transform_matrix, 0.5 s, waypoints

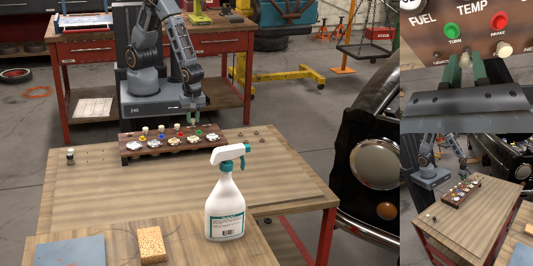R 359 180 111, 1 0 -100, 5 -100 0, 22. Base. Camera 1925 -62 845, -88 15 -45, 17 98 0
matrix: 0.999 0.052 0.006 0.359 0.052 -0.999 0.002 0.180 0.006 -0.001 -1.000 0.111; gripper: 0.022
base: 0.000 0.000 0.000

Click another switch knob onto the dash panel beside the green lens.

matrix: 0.999 0.052 0.006 0.357 0.052 -0.999 0.001 0.179 0.006 -0.001 -1.000 0.100; gripper: 0.010
